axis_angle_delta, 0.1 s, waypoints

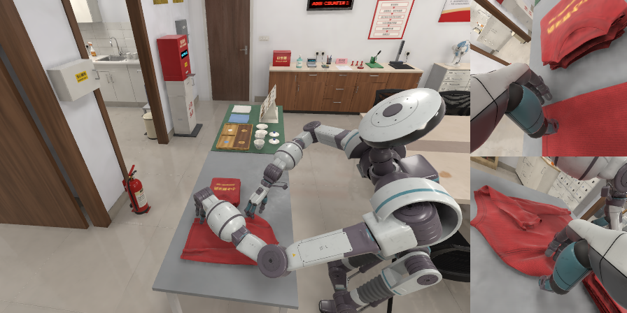R 581 -166 45, 7 7 -100, 70 71 10, 46, tips 21 25 153, 30 91 154, 5 91 155. L 890 -108 37, 18 16 -97, -36 93 8, 45, tips 21 -25 153, 30 -91 154, 5 -91 154. Base. Camera 544 809 1075, 13 -82 -55, -99 -14 -2

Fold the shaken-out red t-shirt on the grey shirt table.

right position: 0.2 -0.3 -1.2; rotation: -0.62 0.45 -0.64 0.9; gripper: 4.6; thumb: 0.0 -0.1 0.0; index: 0.0 -0.1 0.0; middle: 0.0 -0.1 0.0
left position: 0.2 -0.2 -0.7; rotation: 0.00 0.00 -1.00 0.5; gripper: 4.5; thumb: 0.0 0.0 0.0; index: 0.0 0.1 0.0; middle: 0.0 0.1 0.0
base: 0.0 0.0 0.0
